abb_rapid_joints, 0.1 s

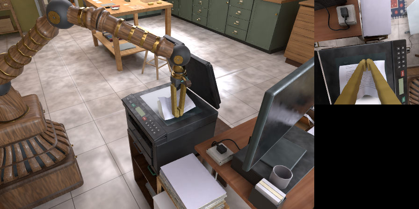R joints 42 50 62 0 68 48, 839 -726 867, 0 1 -100, -100 -1 0, 0. Camera 311 -1480 1585, 38 71 -59, 87 -49 -3
MoveAbsJ [41.6,50.0,62.1,0.3,68.0,47.5], vmax, fine, tool0;
g_MoveTo 0.0;

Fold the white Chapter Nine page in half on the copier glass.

MoveAbsJ [41.7,50.1,62.2,0.2,67.8,47.5], vmax, fine, tool0;
g_MoveTo 0.1;
